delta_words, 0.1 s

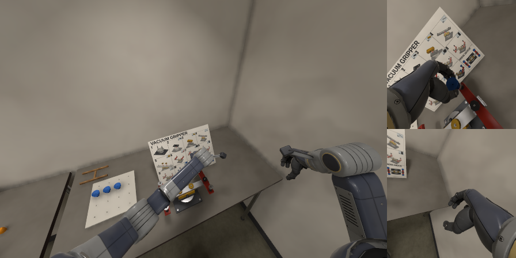R 365 436 298, 0 100 0, 33 0 94, 44, tips 15 18 124, 24 76 125, 6 76 125, -10 40 66, -22 39 59. L 38 632 469, 0 100 0, 15 0 -99, 27, tips 15 -25 124, 24 -67 125, 6 -67 125, -10 -43 56, -22 -42 51. Base. Camera 802, 0 61 79, 100 0 0

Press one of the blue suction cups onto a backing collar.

R right 0 open 1t500500500i500500500m500501500r500500500l500500500 L right 1 up 4 tipaway 0 close 15t504467487i497518494m499516493r500501500l501501500
